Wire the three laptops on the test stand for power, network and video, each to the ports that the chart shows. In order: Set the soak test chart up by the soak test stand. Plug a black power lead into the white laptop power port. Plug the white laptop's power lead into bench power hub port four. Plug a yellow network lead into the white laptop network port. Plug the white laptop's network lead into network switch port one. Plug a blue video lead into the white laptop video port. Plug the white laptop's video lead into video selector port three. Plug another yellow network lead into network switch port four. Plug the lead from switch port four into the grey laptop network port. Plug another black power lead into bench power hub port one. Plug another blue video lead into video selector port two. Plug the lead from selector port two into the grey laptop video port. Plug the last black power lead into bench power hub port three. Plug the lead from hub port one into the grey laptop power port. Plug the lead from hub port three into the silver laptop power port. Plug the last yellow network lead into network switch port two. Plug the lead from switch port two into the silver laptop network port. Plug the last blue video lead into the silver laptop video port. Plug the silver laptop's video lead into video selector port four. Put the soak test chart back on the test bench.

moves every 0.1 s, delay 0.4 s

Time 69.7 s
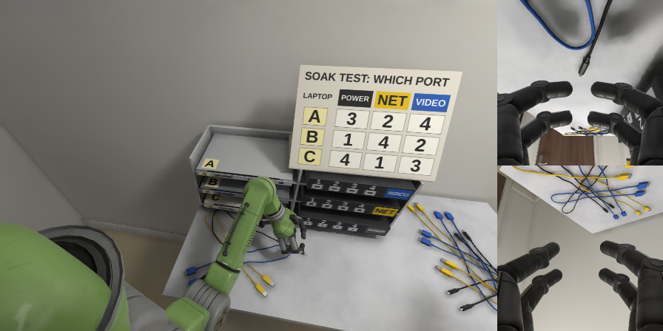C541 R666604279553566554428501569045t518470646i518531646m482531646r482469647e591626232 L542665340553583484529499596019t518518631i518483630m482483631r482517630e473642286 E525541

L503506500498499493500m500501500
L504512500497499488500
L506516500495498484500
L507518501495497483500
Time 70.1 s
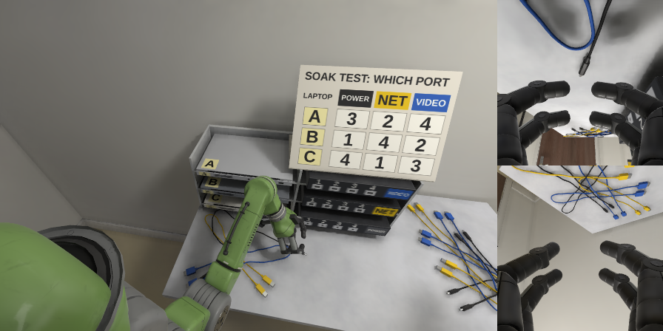C541 R666604279553566554428501569045t518470646i518531646m482531646r482469647e591626232 L542665339553583484529499596020t518518631i518482631m482482631r482518630e474642287 E525541

L506517501496497484500
L504516500498498489500
L501514499
L500511499
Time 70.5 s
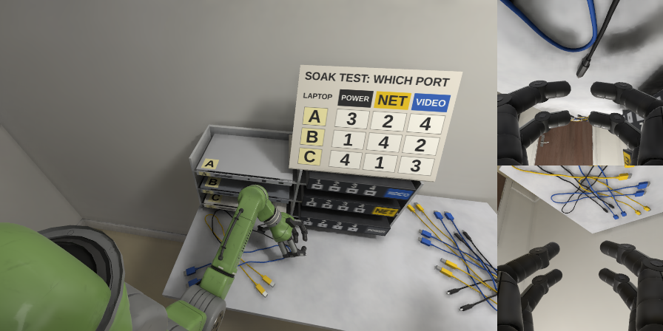C541 R666604279553566554428501569045t518470646i518531646m482531646r482469647e591626232 L544669339565573481528500596019t518518631i518483630m482482631r482518630e471644284 E525541

L500508499
hold
Li500500501
L499504499i500499501
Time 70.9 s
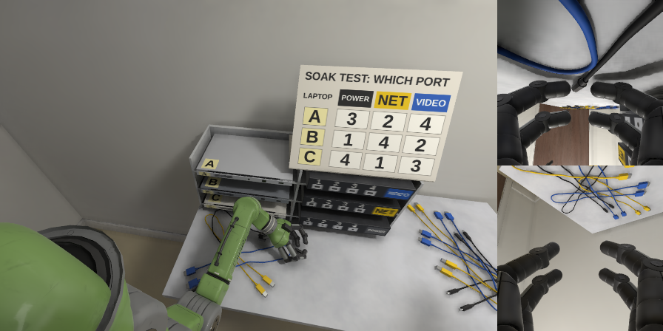C541 R666604279553566554428501569045t518470646i518531646m482531646r482469647e592626232 L547675340576562480525500597019t518518631i518483630m482483631r482518630e468646282 E525541

Lt500501501
Lt500500501i500501501m500502500r500499501
Lt500496501i500504501m500505500r500496501
L500504498r500495500
Li500504501m500505500r500495500
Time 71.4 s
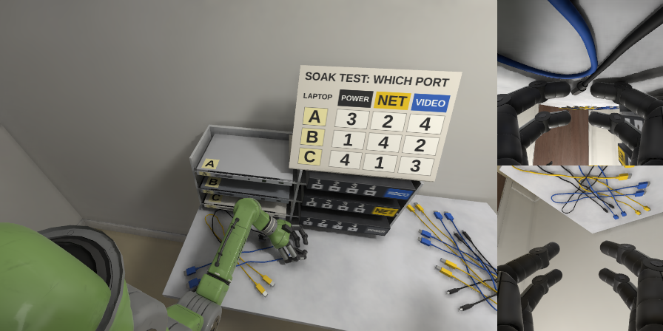C541 R666604279553566554428501569045t518470646i518531646m482531646r482469647e592626232 L547677340576562481525499597019t518517630i518482630m482483631r482518630e469647282 E525541

Lt500497501i500504501m500505500r500495500
Li500504501m500505500r500495500
Lt500497501i500504501m500505500r500495500
Lt500502500i500499500m500505500r500495500
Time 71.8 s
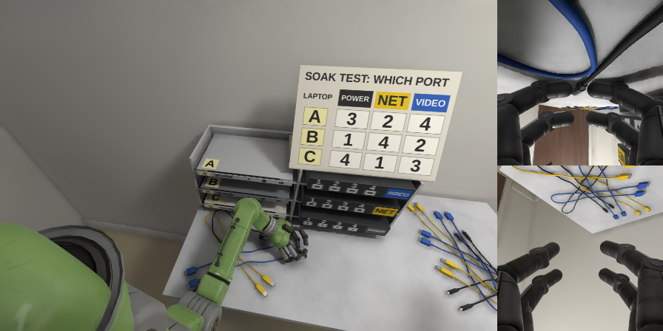C541 R666604279553566554428501569045t518470646i518531646m482531646r482469647e592626232 L547676340576562481525499597014t518514630i518484630m482486631r482515631e469647282 E525541

Lt500500499i500502499m500502499r500498499
Lt500495496i500510495m500508494r500491494
Lt500490494i500516491m500515488r500485488
Lt500488493i500519489m500517487r500483487
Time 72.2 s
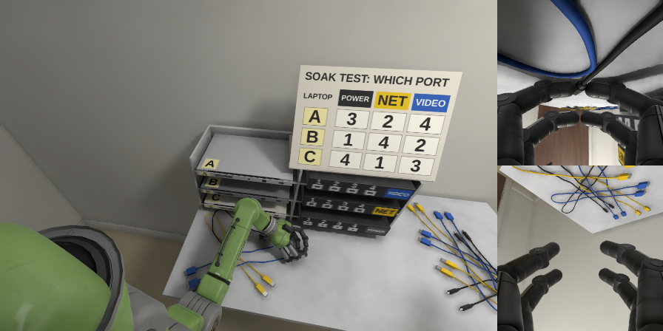C541 R666604279553566554428501569045t518470646i518531646m482531646r482469647e592626232 L548676340576562481525499597008t518512631i518487631m482493631r482508631e469647282 E525541

Lt500489494
Li500519489m500517489r500483489
hold
L499501499
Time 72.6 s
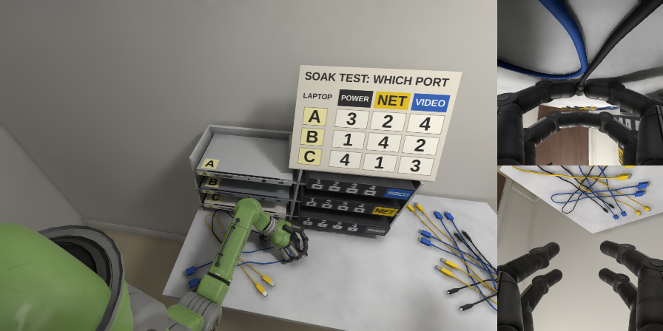C541 R666604279553566554428501569045t518470646i518531646m482531646r482469647e592626232 L548677340576562481525499597006t518511628i518488629m482494629r482506629e469647282 E525541

L499498499
L499493499500500499500
L499488499t500490494m500516489r500484489
L499485499t500493497i500513493m500510494r500489494
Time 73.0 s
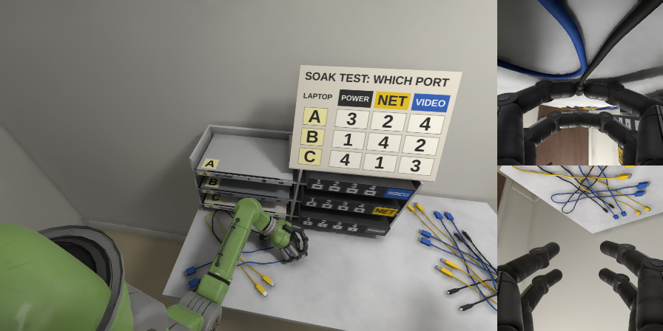C541 R666604279553566554428501569045t518470646i518531646m482531646r482469647e592626232 L548677340576562481525499597006t518510629i518488629m482495629r482506629e469647282 E525541

L499485499t500496498i500509495m500507496r500493496
L499490500
L499495500m500507496
hold
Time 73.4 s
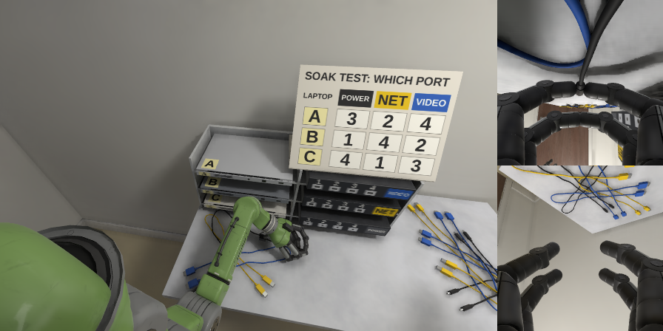C541 R666604279553566554428501569045t518470646i518531646m482531646r482469647e591626232 L547673340577561481525499597005t518510629i518489630m482495629r482506629e468646281 E525541

hold
L501496496500498500500
L503492492500495500500
L509489489500488500500
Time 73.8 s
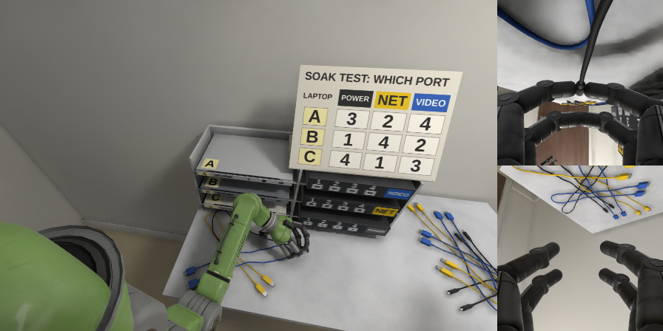C541 R666604279553566554428501569045t518470646i518531646m482531646r482469647e591626232 L547670340577561481525499597005t518511630i518489630m482495629r482506629e469646282 E525541

L516487489500481500500
L521486490500476501500t500495498i500510494m500508496r500492495
L524487492500472500500i500510493
L525487493500471500500t500494497i500512492m500510494r500490494
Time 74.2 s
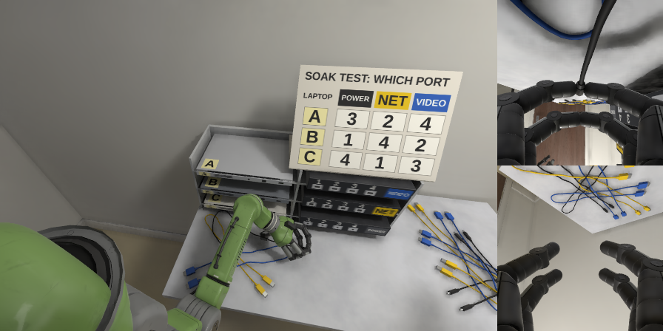C541 R666604279553566554428501569045t518470646i518531646m482531646r482469647e591626232 L548668338577561483522499598005t518511630i518489630m482495629r482506629e468646280 E525541

L525487493500471500500t500492496i500514491m500512493r500488492
L525489493500470500500t501491495i500515490m500514491r500486491
L525492492500470500500t501489493i500517488m500515489r500484489
L525497492500471500500t500488492i500519487m500517488r500483488
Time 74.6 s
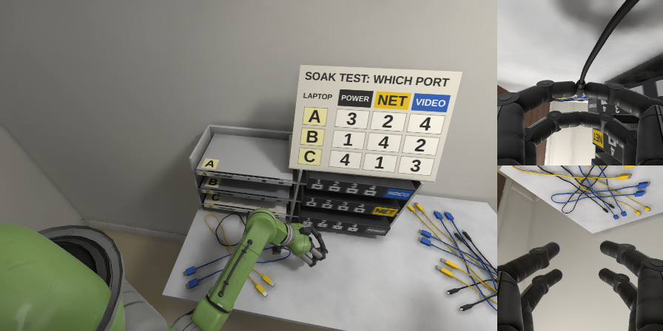C541 R666604279553566554428501570045t518470646i518531646m482531646r482469647e591626232 L557663336577563509488500599005t518511630i518489630m482495629r482506629e466648269 E525541

L525501492500471500500
L525504492500470500500t500488493i500518488m500516490r500483489e535498504
L524505492500470500500t500487492i500519487m500517488r500482488
L523505492500470500500i500520487m500518488
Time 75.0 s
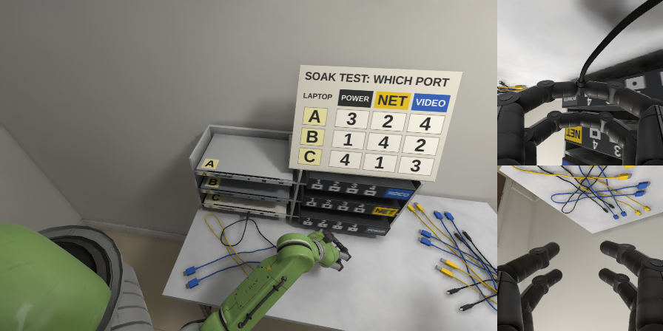C541 R666604279553566554428501569045t518470646i518531646m482531646r482469647e592626232 L568659334566563541448500585005t519511630i518490630m482495629r482506629e468648266 E525541

L522504493500471500500r500481487
L520507499500475500500t500486491
L517509509500480500500
L512513522501487500500
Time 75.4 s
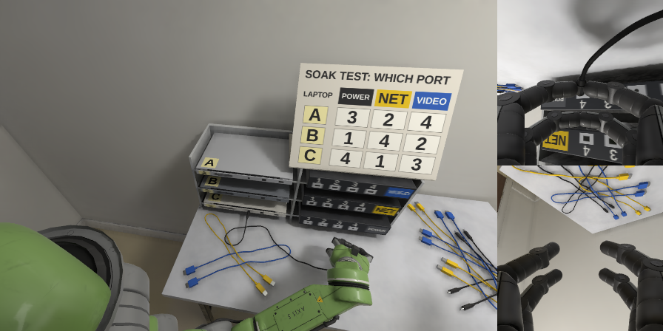C541 R666603279553566554428501570045t518470646i518531646m482531646r482469647e592625232 L579660332539564567414500551005t518511631i518490630m482495629r482506629e481646267 E525541

L508515530502494499500
L505513528
L503509519
L500504510
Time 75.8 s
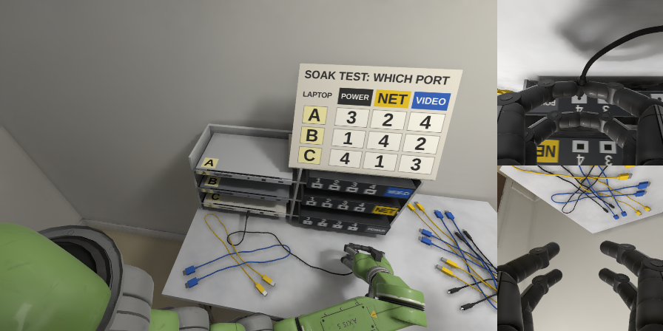C541 R665603279553566554428501570045t518470646i518531646m482531646r482469647e591625232 L585663333516563576402499521004t518511632i518490630m482495629r482505630e500638269 E525541

Lt500488491i500517488m500516489r500484489
Lt500491494i500512493m500511494r500489494
L499500499t500493495i500509495m500508496r500491495
L499500500501500500500
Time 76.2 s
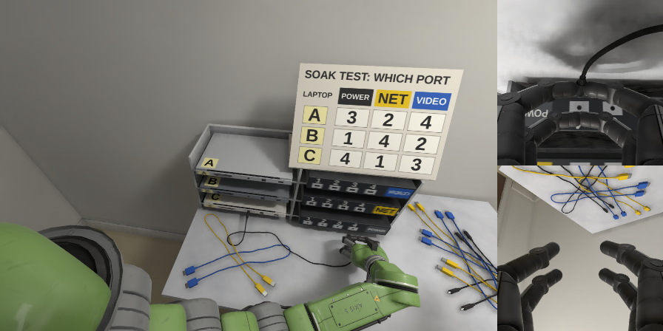C541 R665603279553566554428501569045t518470646i518531646m482531646r482469647e591625232 L588668344512562578401499515004t518511632i518490630m482495629r482505630e506634273 E525541

hold
hold
hold
hold
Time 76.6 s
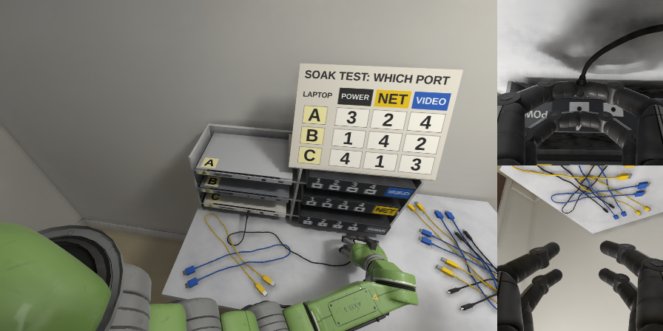C541 R665603279553566554428501569045t518470646i518531646m482531646r482469647e591625232 L589669345512562578401499516005t518511631i518490630m482495630r482506630e506634273 E525541

hold
L499499502501499499500
L499498505503498499500
L500497508504498499500
L502496509505498499500
L502496509
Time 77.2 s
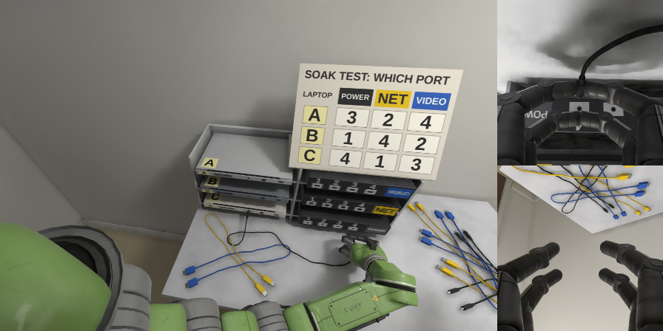C541 R665603279553566554428501569045t518470646i518531646m482531646r482469647e591625232 L589669345512561578401499516005t518511631i518490631m482495630r482506630e506634273 E525541

L501495508502499500500
L499496506
L499497504
hold
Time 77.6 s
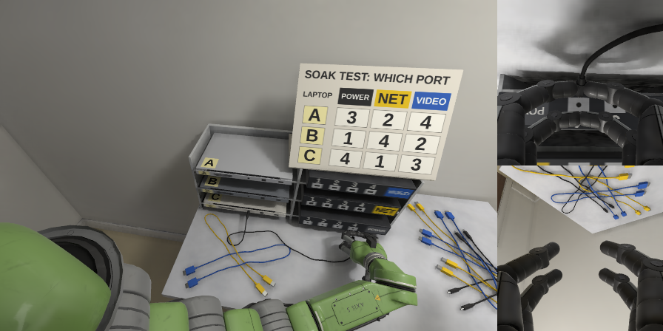C541 R665603279553566554428501569045t518470646i518531646m482531646r482469647e592625232 L589668348511557582401499513005t518511631i518490631m482495630r482506630e508633274 E525541

hold
hold
hold
hold
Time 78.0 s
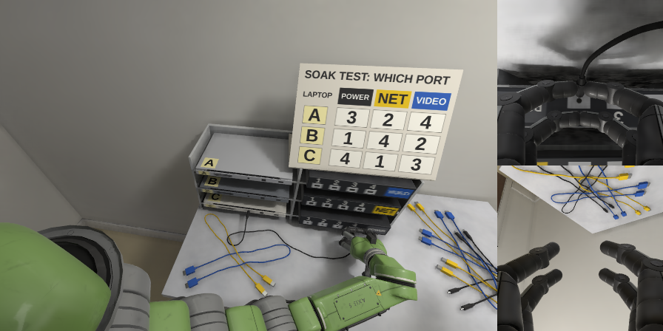C541 R665603279553566554428501569045t518470646i518531646m482531646r482469647e591625232 L590667351510555583401499512005t518511631i518490631m482495630r482506630e509632275 E525541

L498497500
L498496500
L499496500
L500497501
L500498502
L499499503
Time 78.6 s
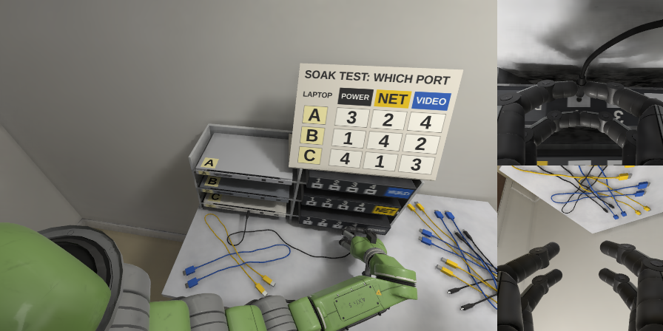C541 R665603279553566554428501569045t518470646i518531646m482531646r482469647e591625232 L590666351510555583401499512005t518511631i518490631m482495630r482506630e509632275 E525541

L499499503
L499499503
L499497502501500499500
L498494501t500492494i499511494m500511494r500489493
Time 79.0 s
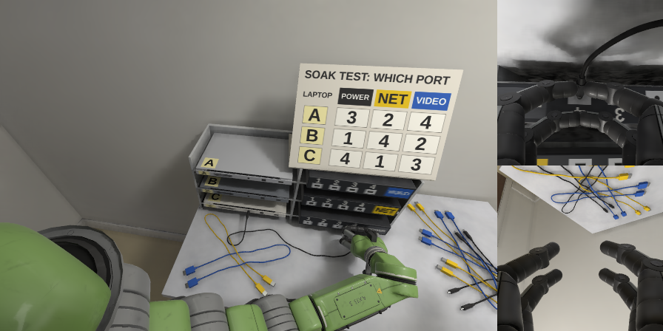C541 R665603279553566554428501569045t518470646i518531646m482531646r482469647e591625232 L590665352510555583401499512005t518511631i518490631m482495630r482506630e510631275 E525541

L499493501502500499500t500490493i499513492m500512492r500487491
L499493501503500499500t500489492i499515491m500514491r500486490
L499494501503500499500t500488491i499517489m500516489r500484488
L499494502503500500500t501487491i499519488m500518488r500482488
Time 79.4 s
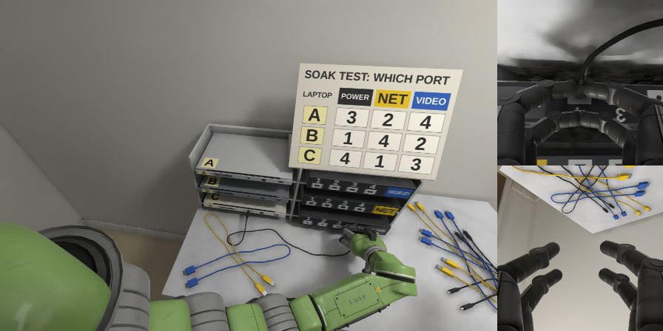C541 R665603279553566554428501569045t518470646i518531646m482531646r482469647e591625232 L590665353510555583401499512005t518511631i518490631m482495630r482506630e510631276 E525541

Lt501486490i499520487m500518487r500481487
Li499520487
L499499501i499520487
hold
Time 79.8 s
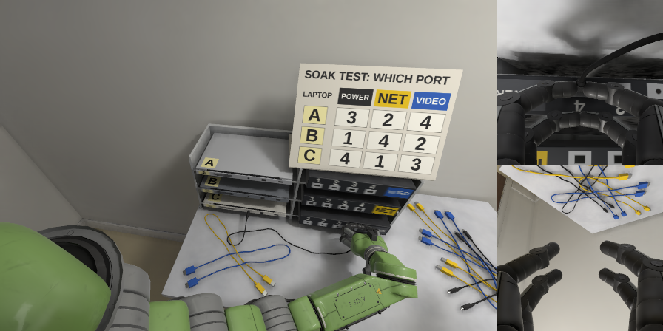C541 R665603279553566554428501569045t518470646i518531646m482531646r482469647e591625232 L590663353511552585401500513005t518510631i518489631m482495630r482506630e509632276 E525541

L499498501501500499500t499484488i500523484m500521484r500479484
L499498501507500498500t499482485i500526480m500524480r500475479
L499498502514499498500t499481485m500525480
L499498503514500498500i500527479
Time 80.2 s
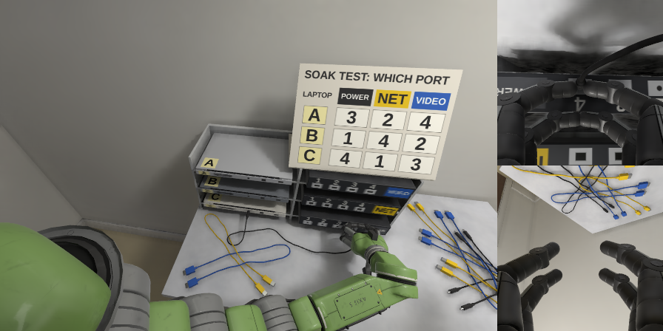C541 R665603279553566554428501569045t518470646i518531646m482531646r482469647e591625232 L590662353510551585401499513005t519510631i518489631m482495630r482505630e509632276 E525541

L500497505511500498500m500525479
L499498506508500499500
L499499506507500499500
L499500506
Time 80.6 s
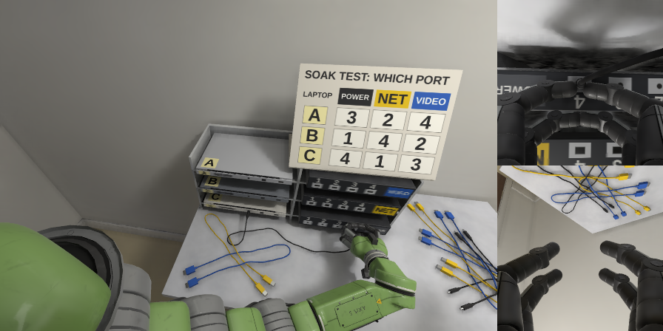C541 R665603279553566554428501569045t518470646i518531646m482531646r482469647e592625233 L590662353511543590401499512005t518510630i518489630m482495629r482505630e509633274 E525541

L500500505
L501499505
L501498506
hold
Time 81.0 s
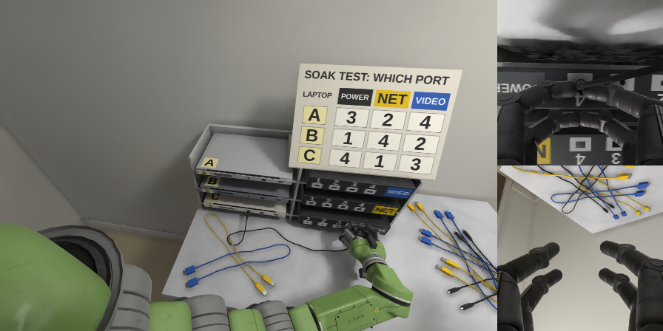C541 R665603279553566554428501569045t518470646i518531646m482531646r482469647e592625233 L590661354511531594401499512005t517510630i518489630m482495629r482505630e509633274 E525541

L499498505
L498498503499500499500
L498499500497500500500
L498499500497500500500t502482486i499527480
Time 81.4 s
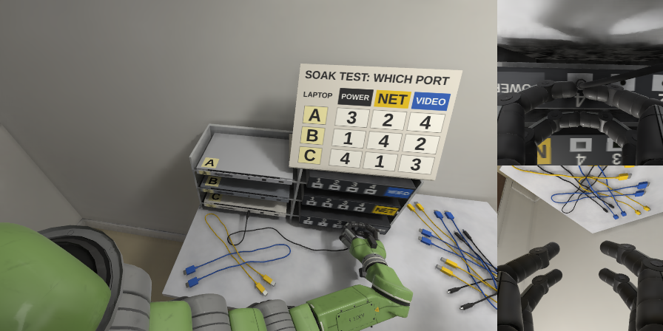C541 R665603279553566554428501569045t518470646i518531646m482531646r482469647e592625233 L591661355511531594401499512005t517510630i518489630m482495629r482505630e510633274 E525541

Li499527479
Lt501483487i499525482m500523482r500477482
Lt500481485i499527479m500525479r500475479
Lt499486490i499520487m500518487r500481487
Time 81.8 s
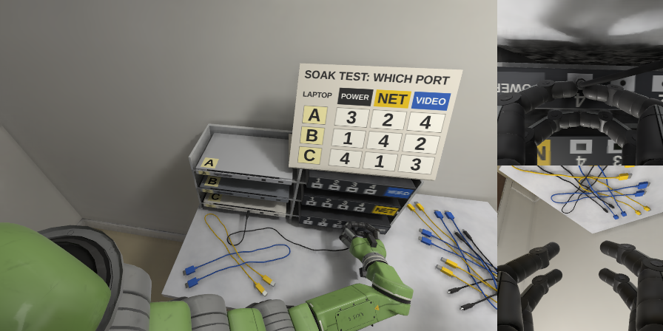C541 R665603279553566554428501569045t518470646i518531646m482531646r482469647e591625232 L590661354512534593401499512005t517510630i518489630m482495629r482505630e509633274 E525541

Lt500495497i500508496m500507496r500493496
L498499499t500501500i500500501m500501500r500500501
Lt500502500i500499500m500499500r500501500
Lt500503500i500498500m500499500r500501500
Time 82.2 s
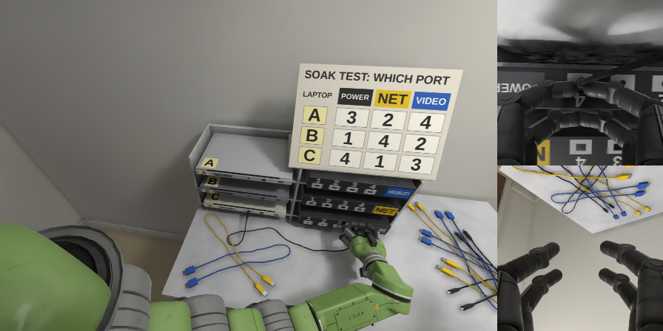C541 R665603279553566554428501569045t518470646i518531646m482531646r482469647e591625232 L590661354512534593401500513005t519510631i518489630m482495629r482505630e509633274 E525541

Lt500503500i500497500m500498499r500502499
Lt500505500i500494500m500494500r500506500
Lt500503500m500492500r500508500
Li500498500
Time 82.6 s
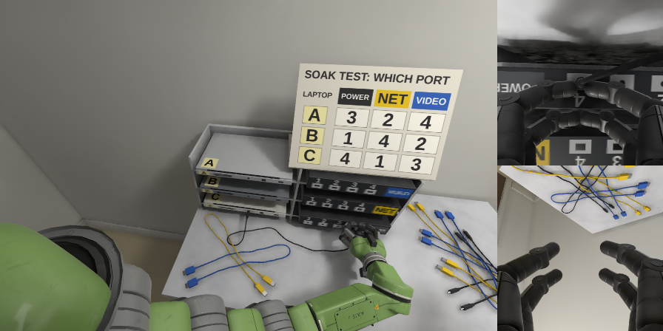C541 R665603279553566554428501569045t518470646i518531646m482531646r482469647e591625232 L590661354512534593401500512007t519512631i518489631m482494631r482507631e508633274 E525541

Lt500500499m500496500
hold
hold
Lm500499500
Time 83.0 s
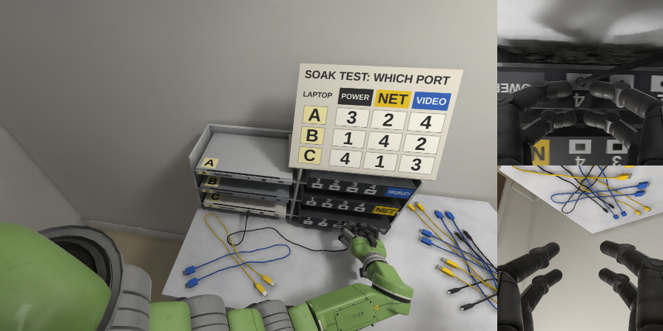C541 R665603279553566554428501569045t518470646i518531646m482531646r482469647e591625232 L590661354512534593401500512017t519516631i518484631m482487630r482514631e509633274 E525541

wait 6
L498499496
L498498492
L497496486499500500500
L496494481497500500500
L496491477492499501500
